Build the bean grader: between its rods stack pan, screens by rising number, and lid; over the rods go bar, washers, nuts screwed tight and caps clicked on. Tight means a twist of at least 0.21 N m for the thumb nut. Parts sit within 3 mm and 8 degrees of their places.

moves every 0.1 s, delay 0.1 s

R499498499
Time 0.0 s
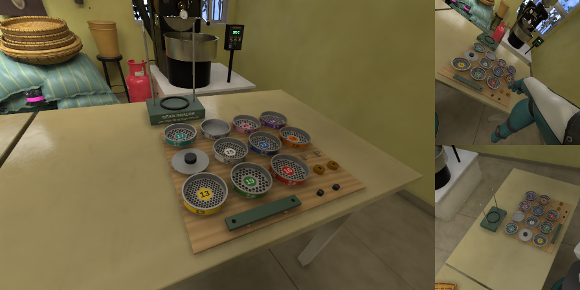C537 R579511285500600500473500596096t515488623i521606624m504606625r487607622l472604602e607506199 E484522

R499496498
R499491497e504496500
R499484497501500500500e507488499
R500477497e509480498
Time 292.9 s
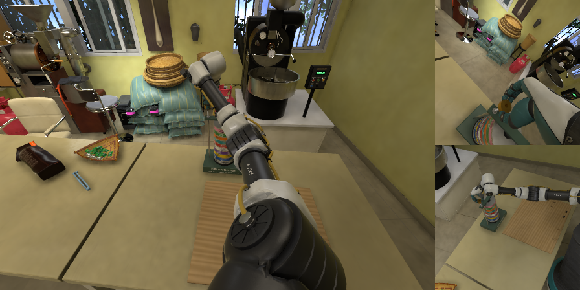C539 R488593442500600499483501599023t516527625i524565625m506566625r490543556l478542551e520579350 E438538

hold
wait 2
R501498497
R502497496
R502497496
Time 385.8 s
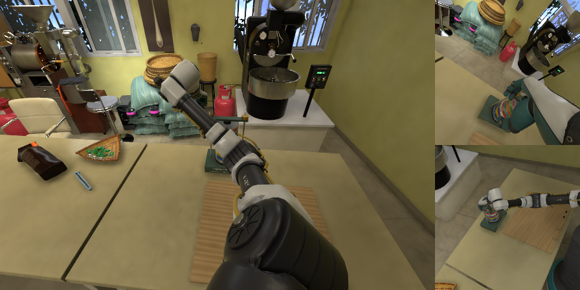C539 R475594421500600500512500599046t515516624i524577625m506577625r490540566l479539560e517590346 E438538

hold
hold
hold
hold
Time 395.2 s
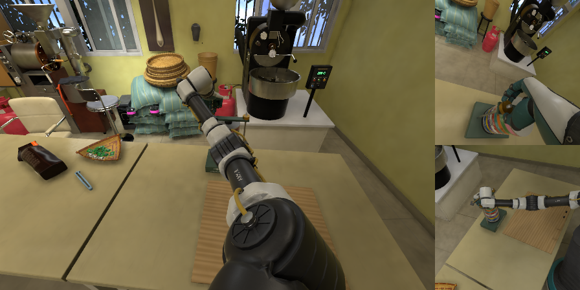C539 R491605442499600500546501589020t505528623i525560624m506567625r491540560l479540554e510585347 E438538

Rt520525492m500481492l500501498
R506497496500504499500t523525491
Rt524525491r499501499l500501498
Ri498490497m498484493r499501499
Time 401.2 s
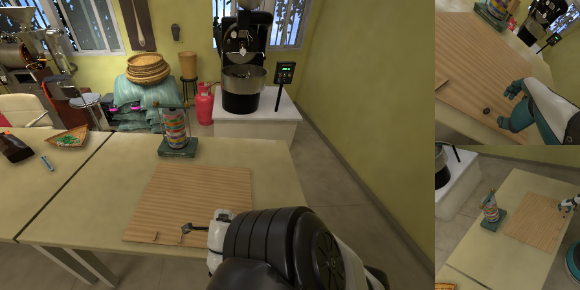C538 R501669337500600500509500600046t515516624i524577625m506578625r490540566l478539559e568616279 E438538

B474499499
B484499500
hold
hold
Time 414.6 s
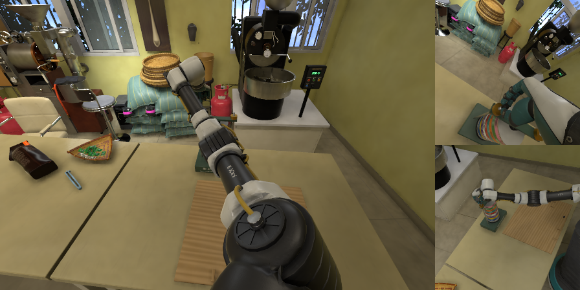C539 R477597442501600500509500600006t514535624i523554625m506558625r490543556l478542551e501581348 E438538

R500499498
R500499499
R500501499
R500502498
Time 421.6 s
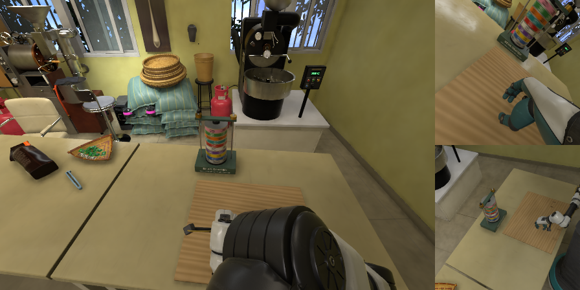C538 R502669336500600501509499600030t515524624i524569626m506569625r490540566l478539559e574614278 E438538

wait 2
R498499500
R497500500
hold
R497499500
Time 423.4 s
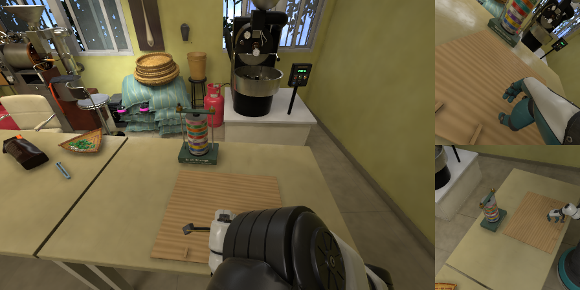C538 R502669336500600500509500600030t515524624i524569626m506569625r490540566l478539559e573615277 E438538

B445507499
B451506499
B461505500
B472504500
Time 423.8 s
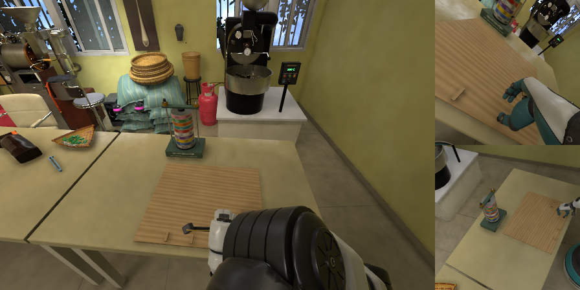C538 R501669337500600500509500600030t515524624i524569626m506569625r490540566l478539559e570615280 E438538

B485502500
hold
hold
hold
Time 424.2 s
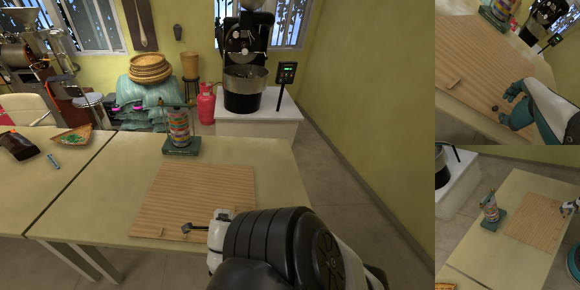C538 R500669337500600500509500600030t515524624i524569626m506569625r490540566l478539559e571616279 E438538

hold
hold
hold
hold
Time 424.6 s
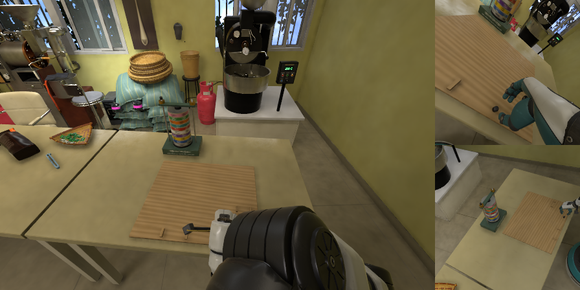C538 R502669336500600500509500600030t515524624i524569626m506569625r490540566l478539559e574615277 E438538

hold
hold
R497505500
R496511500
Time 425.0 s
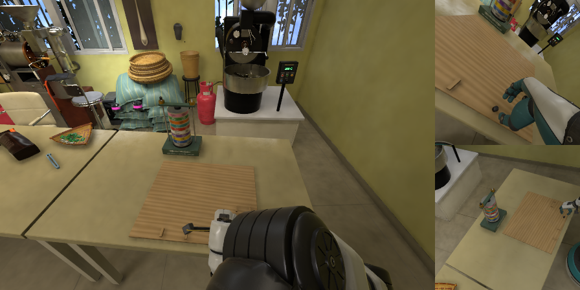C538 R502669336500600500509500600030t515524624i524569626m506569625r490540566l478539559e573615278 E438538

R496514500
R496514499
R497513500500499499500
R498513500
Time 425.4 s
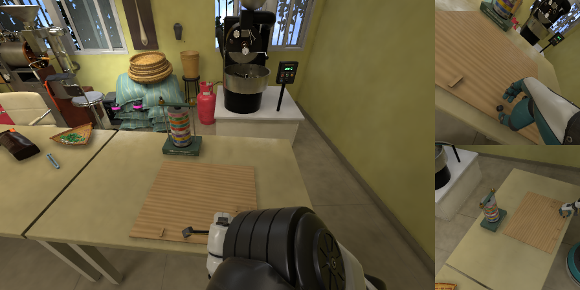C538 R501675336500600500509500600030t515524624i524569626m506569625r490540566l478539559e570618274 E438538

R499512500
R499511499
hold
hold
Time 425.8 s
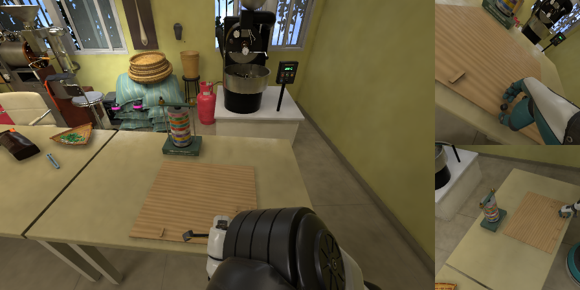C538 R501680336501600500508500600030t515524624i524569626m506569625r490540566l478539559e568619272 E438538

R499499500
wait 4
R499498500
hold
hold
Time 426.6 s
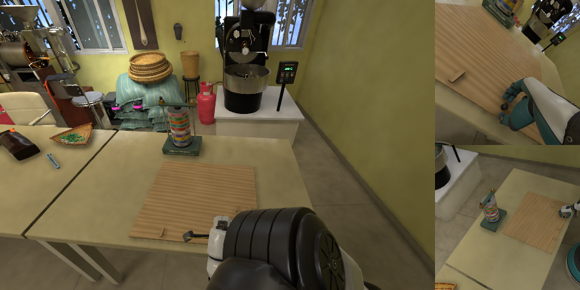C538 R501680337501600500508500600030t515524624i524569626m506569625r490540566l478539559e568619272 E438538

hold
R499499499t500504500i500494499m500496500
hold
Ri500494500m500496501
Rt500504500i500496500m500496500
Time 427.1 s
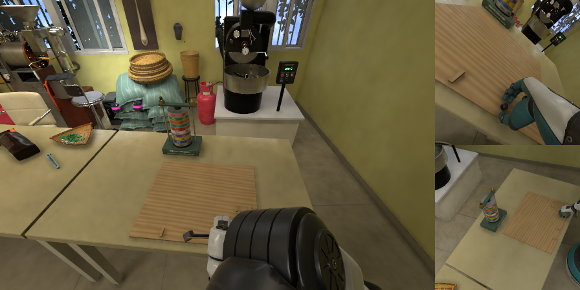C538 R501680337501600500508500600024t515527624i524565625m506567625r490540566l478539559e568619272 E438538

R499499500i500496500m500495500
Rt500503500i500495500m500494500
Rt500503500i500496500m500495500
Rt500503500i500496500m500495500
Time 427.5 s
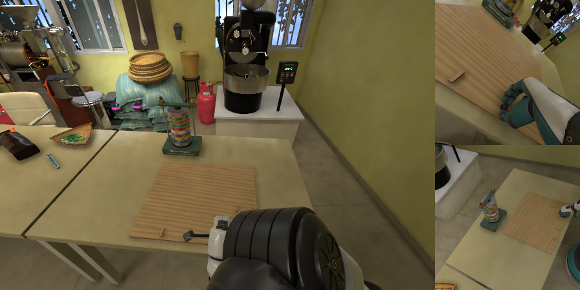C538 R501680337501600500508500600016t515530624i524560625m506561625r490540566l478539559e568619272 E438538

Rt500504500i500495500m500495500
Rt500504500i500495500m500495500
Rt499500500i500499500m500499500
Rt500505499i499499499m500498499
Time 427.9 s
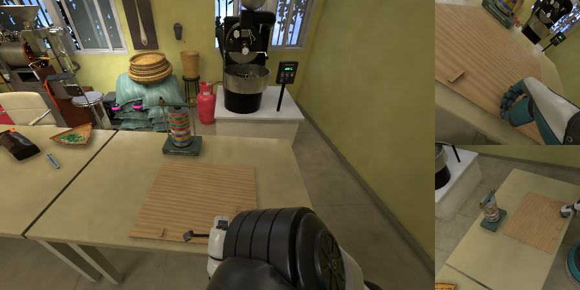C538 R501680337501600500508500600009t515532625i524556626m506556626r490540566l478539559e568619272 E438538

Rt501509497i499497498m500497497r500500497l500500498
Rt502513496i499495498m500495497l501500497
Rt501511496r500500497
R499497499t501511497i499494498m499494498r500500497l501501498
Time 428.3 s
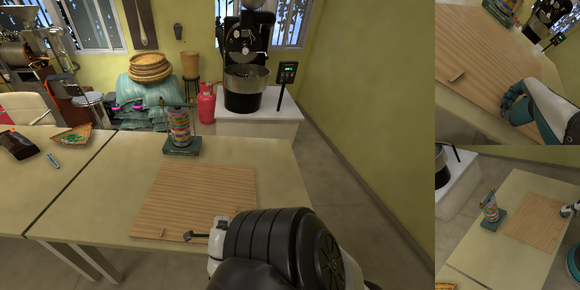C538 R501680337501600500508500600007t515534624i524556625m507556625r490540564l478539558e568619272 E438538

R498490499r500500497l501501498
R498481502l500500498
R495474512i498494498r500500497l500500498
R492471525
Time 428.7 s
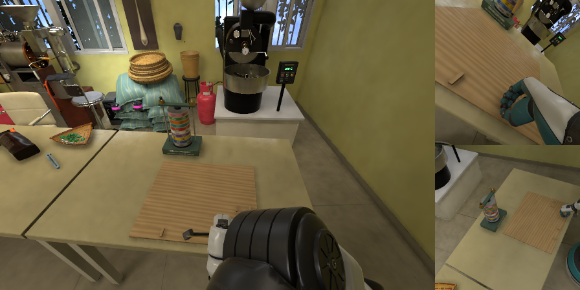C538 R501677337501600500508500600007t515534624i524556625m506555625r490540560l479540555e569618274 E438538

R488478538r500501497l500501498
R486486547
R485492551500501500500
R485492552r499501499l500501498
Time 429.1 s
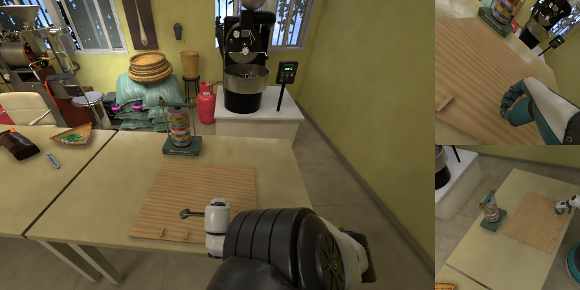C538 R497669350501600500508500600007t515534624i524556625m506555625r490541557l479541553e571611298 E438538

R485492551
R485491552
R485492549r500502499
R486492546
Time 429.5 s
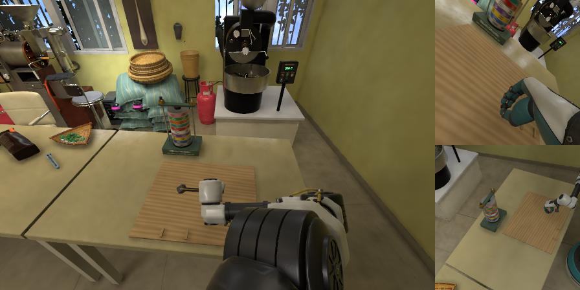C538 R492666371500600499509501600007t515534624i524556625m506555625r490542557l478542551e565604317 E438538

R489494536
R492495526
R496497513
hold
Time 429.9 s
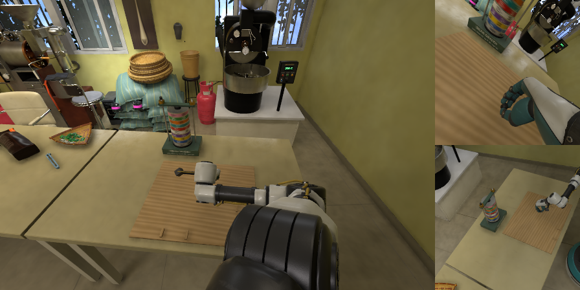C538 R488664386501600499509501600007t515534624i524556625m506555625r490543556l478542551e557606323 E438538

hold
hold
hold
hold
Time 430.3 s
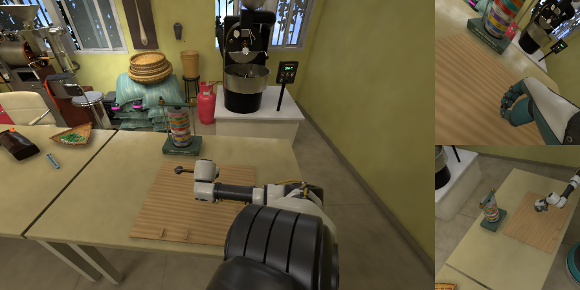C538 R487664388501600500509500600007t515534624i524556625m506555625r490543556l478542551e556606323 E438538

B501499500
B506495500
B517486500
B528477500
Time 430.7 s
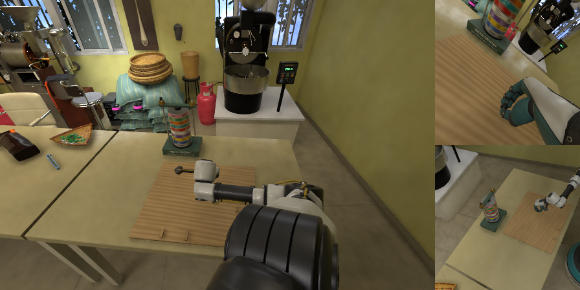C538 R487664389500600500509500600007t515534624i524556625m506555625r490543556l478542551e556606324 E438538

B536470500
B541467500
B540467500
B534471500
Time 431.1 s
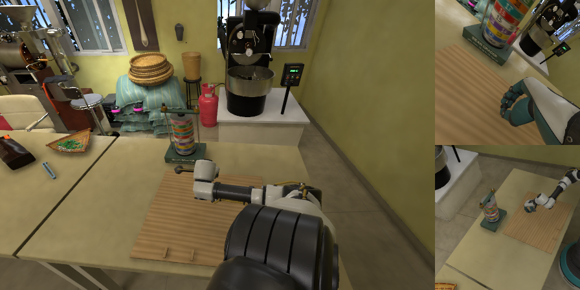C538 R487665389500600500509500600007t515534624i524556625m506555625r490543556l478542551e555607323 E438538

B525479500
B514489500
hold
hold
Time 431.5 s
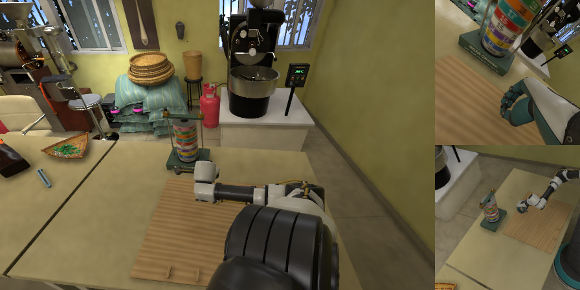C539 R488664386501600500509500600007t515534624i524556625m506555625r490543556l478542551e558605320 E438538

hold
hold
hold
hold
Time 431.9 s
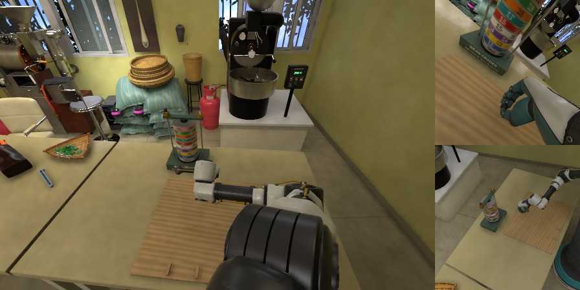C538 R487664388500600500509500600007t515534624i524556625m506555625r490543556l478542551e556606324 E438538

hold
hold
Rt500511497m500495498
hold
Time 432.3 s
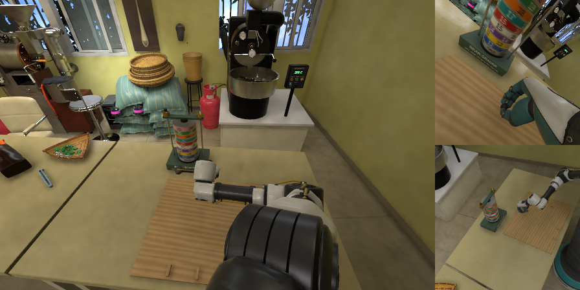C538 R487664388501600500509500600007t515534624i524556625m506555625r490543556l478542551e556606323 E438538

hold
R496491505
R492481512500501500500
R486467520
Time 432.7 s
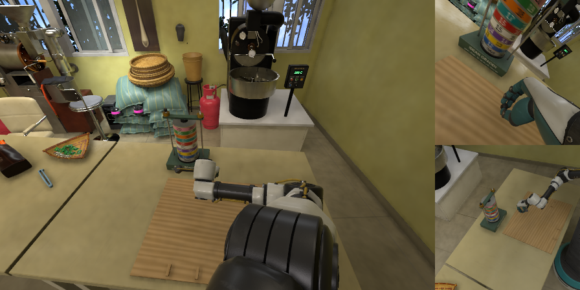C538 R487662389500600500509500600007t515534624i524556625m506556626r490543556l478542551e556605324 E438538

R484460525500501500500
R483453528500501500500
R484451529
R486449530500501499500
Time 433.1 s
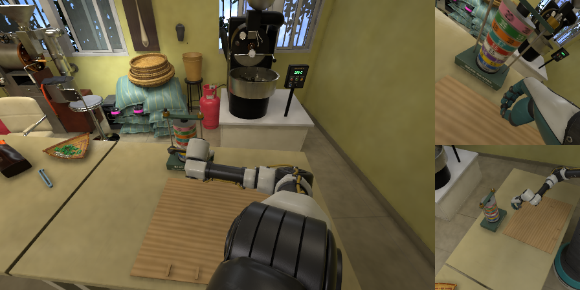C538 R481646399500600500510500599007t515534624i524556625m506556626r490543556l478542551e550600332 E438538

R489448530
R491448530
R494448530
R497448529
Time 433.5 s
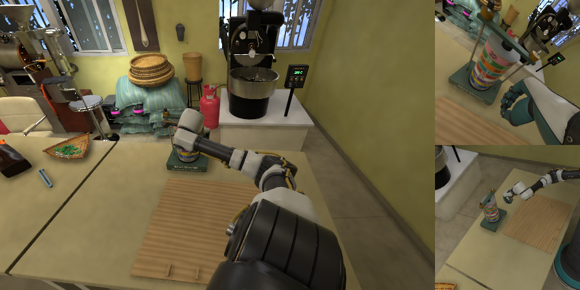C538 R477626412501600499511501599007t514534624i524556625m506556626r490543556l478542551e540597339 E438538

R501447529
R503447530
R503450532501499500500
R503453534
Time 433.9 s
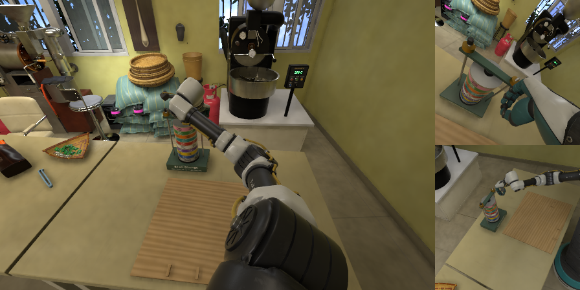C538 R477608422501600499511501599007t514534624i524556625m506556626r490543556l478542551e526593344 E438538

R504458535501499500500
R505468535501499500500
R505478532
R503495521
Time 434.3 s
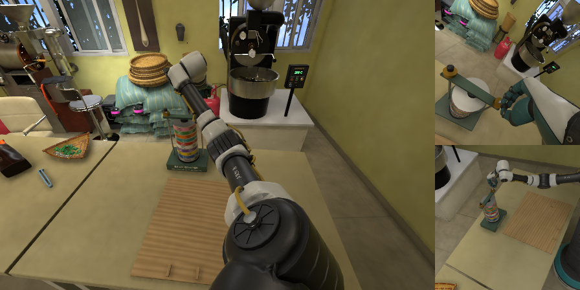C539 R479591439500600499509501600007t514534624i524556625m506556626r490543556l478542551e507583348 E438538

R502507509
R501510501
R501504498
hold
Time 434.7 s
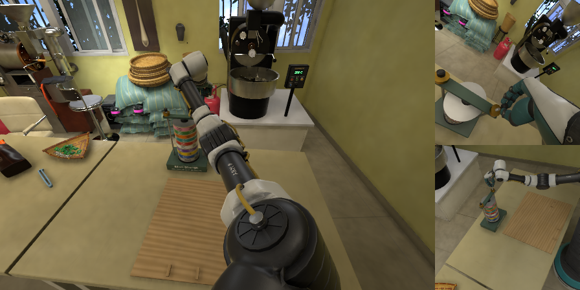C539 R480594443501600499509501600007t514534624i524556625m506556626r490543556l478542551e502578349 E438538

hold
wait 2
R501498498
R502498497
hold
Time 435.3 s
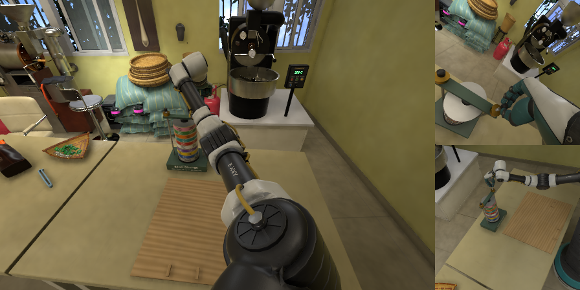C539 R480594443501600500509500600007t514534624i524556625m506556626r490543556l478542551e502579349 E438538

hold
R501498497
hold
Rt502511497
R501499498
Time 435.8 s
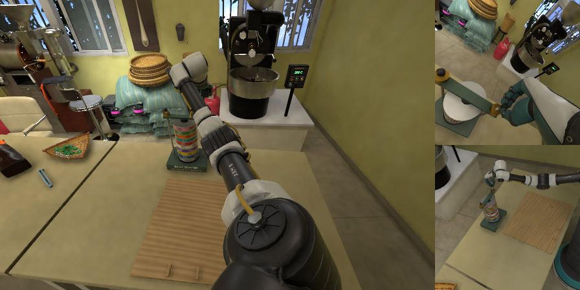C539 R480594443501600500509500600006t514534624i524556625m506556626r490543556l478542551e503579349 E438538

R500502498
R500506498
R500507498
R500504498
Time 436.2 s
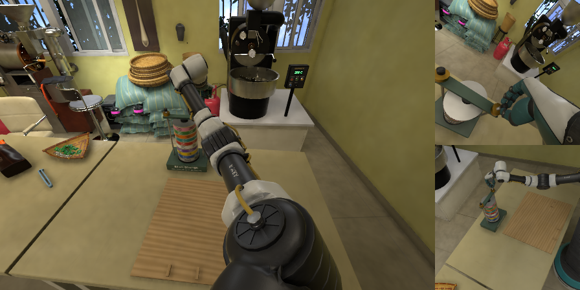C539 R480596443501600500509500600006t515534624i524556625m506555626r490543556l478542551e503580349 E438538

hold
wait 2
R500499497
R500500497
R500501497
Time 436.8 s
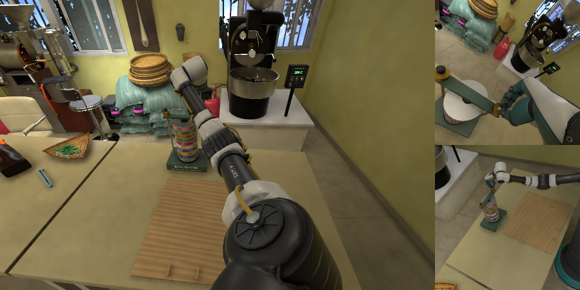C539 R480597443501600500509500600006t515534624i524556625m506555626r490543556l478542551e503581348 E438538

R500502497
R500503498
R501503498
hold
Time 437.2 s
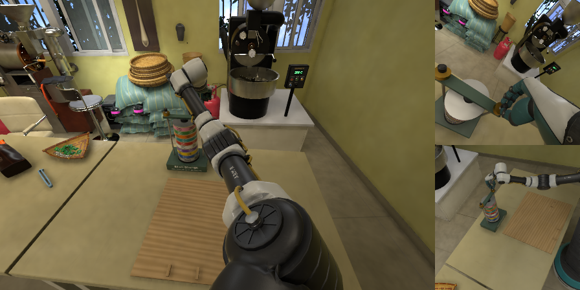C539 R479598443501600500509500600006t515534624i524556625m506555626r490543556l478542551e504582348 E438538

hold
hold
hold
hold
R501501498t502516494i498491497m500492496l500500501
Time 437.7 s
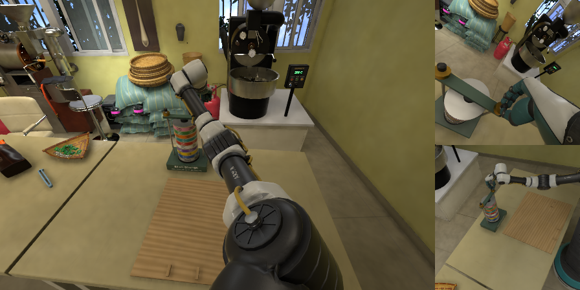C539 R479599442501600500509500600006t515534624i524556625m506555626r490543556l478542551e504582348 E438538

R501503498t502520493i498489496m500490495
R500505497
R500506497t502520493
R500509498
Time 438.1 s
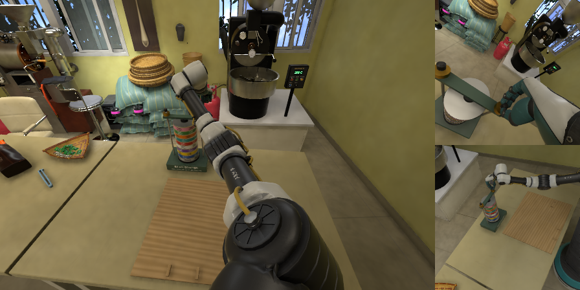C538 R480600443501600500509500600006t515535624i524555625m507555625r490543556l478542551e505583348 E438538

R500510498499499500500
R500509498
hold
hold
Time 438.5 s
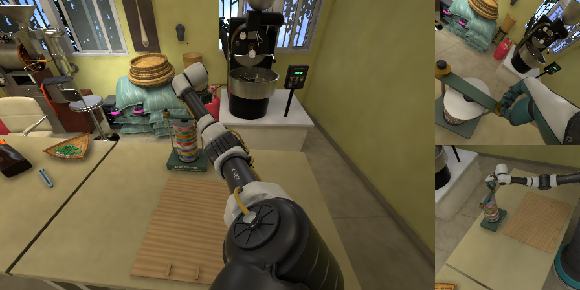C538 R480601443500600501509499600005t515535624i524555625m507554625r490543556l478542551e506584349 E438538

hold
R499507498t502514495i498492497m499494498l500500499
R499503498t501510497i498494498m499496499
R499498498t501508497i498495498m499497499
R499494498t500506498i498496498m500498499l501500500
R499490498t500505499i499497499r500499501l501500501
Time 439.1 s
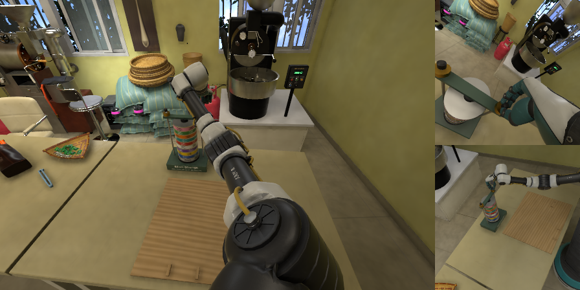C538 R480601443500600500509500600006t515535624i524555625m506555625r490543556l478542550e505583348 E438538

R500486497t501504499m500499500r500499502l501499502
R500482497i500498500r500499503l501499503
R501481496t501504499r500499503
R501485496m500498499r500499503l501499502
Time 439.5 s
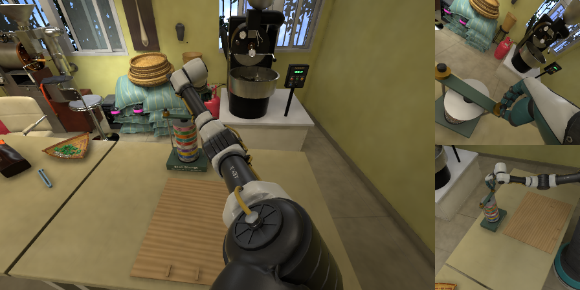C539 R479598442500600500508500600005t515535624i523554625m506555626r490542558l478541552e504581348 E438538

R501492498l500499502
Rt499502501i500497500m500496500r500498507l500498506
Rr500499506
Rt499503500
